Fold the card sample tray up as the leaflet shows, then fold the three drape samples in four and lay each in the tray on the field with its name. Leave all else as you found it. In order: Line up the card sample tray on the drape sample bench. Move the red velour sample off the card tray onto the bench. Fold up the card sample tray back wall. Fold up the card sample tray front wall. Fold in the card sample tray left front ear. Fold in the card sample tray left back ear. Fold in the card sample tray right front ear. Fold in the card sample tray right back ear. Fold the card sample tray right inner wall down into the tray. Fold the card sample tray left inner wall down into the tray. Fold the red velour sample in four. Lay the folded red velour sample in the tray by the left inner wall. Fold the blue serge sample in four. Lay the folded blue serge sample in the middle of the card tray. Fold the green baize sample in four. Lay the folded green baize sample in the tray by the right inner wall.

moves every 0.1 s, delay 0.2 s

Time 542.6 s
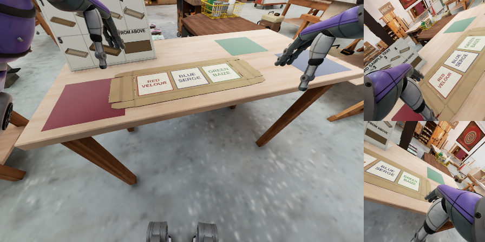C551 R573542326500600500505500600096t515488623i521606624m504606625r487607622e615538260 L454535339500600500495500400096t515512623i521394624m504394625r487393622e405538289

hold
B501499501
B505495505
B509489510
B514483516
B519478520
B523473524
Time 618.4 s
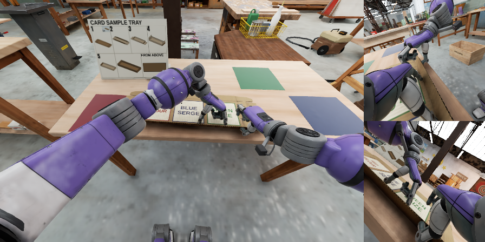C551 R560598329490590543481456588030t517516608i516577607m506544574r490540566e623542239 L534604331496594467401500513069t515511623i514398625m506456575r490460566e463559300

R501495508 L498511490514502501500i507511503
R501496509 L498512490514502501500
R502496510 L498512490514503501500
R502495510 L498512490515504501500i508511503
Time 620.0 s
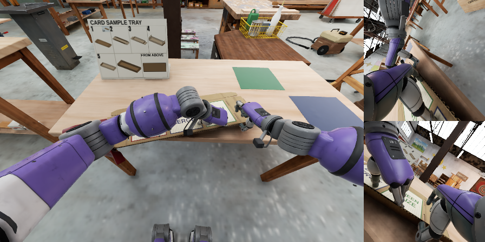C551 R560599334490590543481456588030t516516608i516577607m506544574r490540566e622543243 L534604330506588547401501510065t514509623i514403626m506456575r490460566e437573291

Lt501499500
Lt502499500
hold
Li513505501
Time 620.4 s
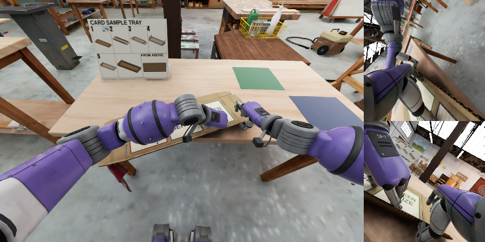C551 R561599335490590543481456588030t516516608i516577607m506544574r490540566e622543243 L534604329507585552401502511064t514509623i515403626m506456575r490460566e437574290

Rt496507495 Lt503499500
hold
hold
hold
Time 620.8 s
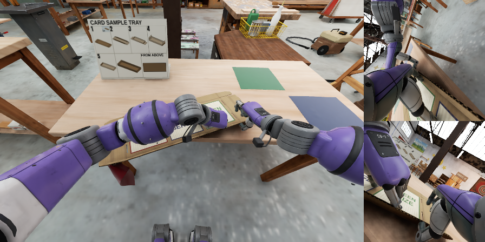C551 R561599335490590543481456588030t516516608i516577607m506544574r490540566e622543243 L534604330507585552401502511064t514509623i516403626m506456575r490460566e437574290

Lt503500501
hold
Lt504500501i512506502
Lt504500500
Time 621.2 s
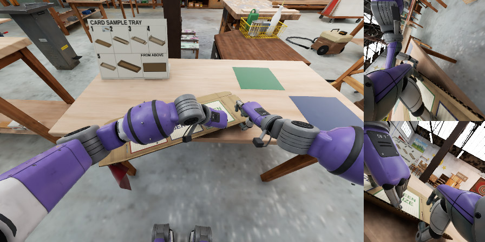C551 R561599335490590543481456588030t516516608i516577607m506544574r490540566e622543243 L534604330507585552401502511064t514509623i516403626m506456575r490460566e436574290

hold
Lt505499500
Rt496508495
Rt496508496 Li512504501
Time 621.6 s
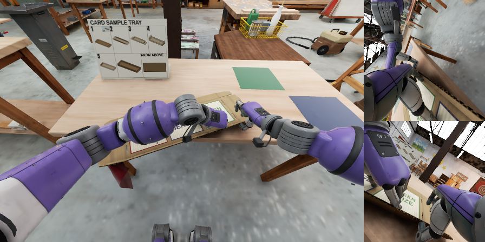C551 R561599335490590543481456588030t516516608i516577607m506544574r490540566e622543243 L534604330507585552401502511065t514509623i516403626m506456575r490460566e436574290

hold
Lt505499500
hold
R502494505
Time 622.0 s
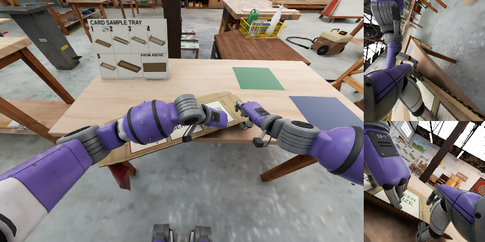C551 R561599335490590543481456588030t516516608i516577607m506544574r490540566e622543243 L534604330507585552401501511064t515509623i516403626m506456575r490460566e437574291

Lt506500500
hold
hold
hold
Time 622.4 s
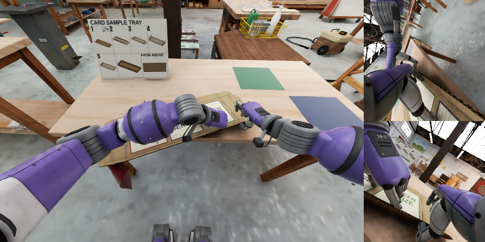C551 R561599335490590543481456588030t516516609i516577607m506544574r490540566e622543243 L534604330507585552401501511064t515509623i516402626m506456575r490460566e437574291

hold
Lt506500500
hold
hold
Rt497508495 Li511505502
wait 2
R502494503
R503494502 Lt505499500i511504501
R503494501 Li512503501
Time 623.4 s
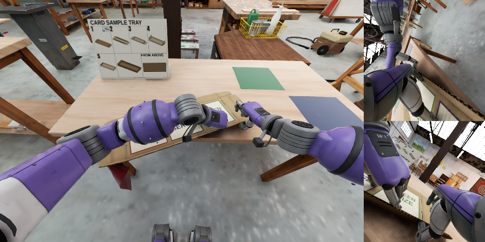C551 R561599335490590543481456588029t516516608i516577607m506544574r490540566e622543243 L534604330507585552401501511065t515509623i516403626m506456575r490460566e437574291

R503494501t496507496 Lt504499500
R503495500 Li512502501
R503495500
R502496499t497506496
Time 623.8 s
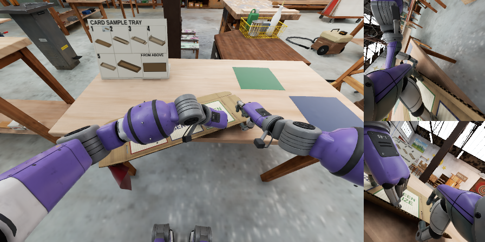C551 R561598334490590543481456588028t516517608i516577607m506544574r490540566e623543242 L534604329507585552401501511065t515509622i516402626m506456575r490460566e437574290

R502496499t498505497
R502497499
R502499500t500503498 Li511501500
R502499499t500502498
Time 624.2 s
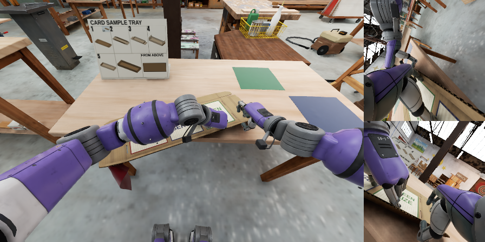C551 R562598333490590543481456588026t513519607i516577607m506544574r490540566e623542241 L534604329507585553401501511065t515509622i516402626m506456575r490460566e436574290

R502499498t501502499
R502499498t501501499 Li511502501
R502500498
R502500498t501501499 Li511504502
